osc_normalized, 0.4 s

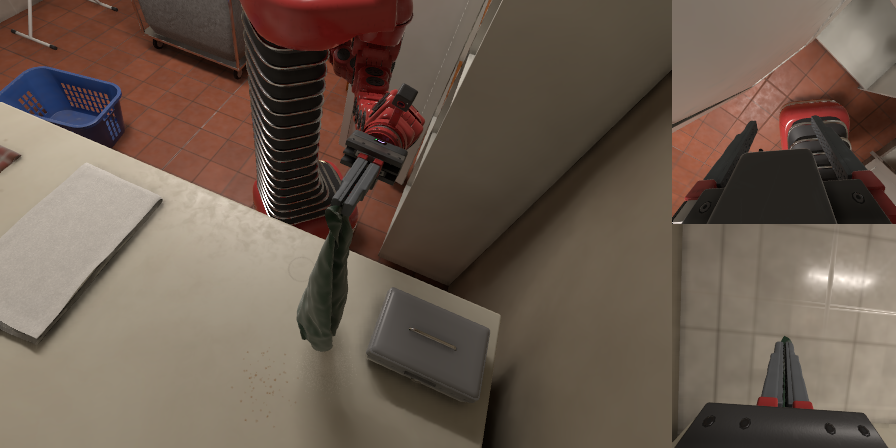R -315 -833 1420, -71 -66 27, -68 73 0, 2. L 407 169 697, 0 0 -100, 0 -100 0, 80. Camera -451 -1032 1750, 29 45 -84, 92 -38 12

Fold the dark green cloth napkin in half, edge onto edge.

[-0.073, 0.330, -0.350, 0.150, -0.174, -0.080, 0.92, -0.001, 0.003, 0.000, 0.000, 0.000, 0.000, -1.00]
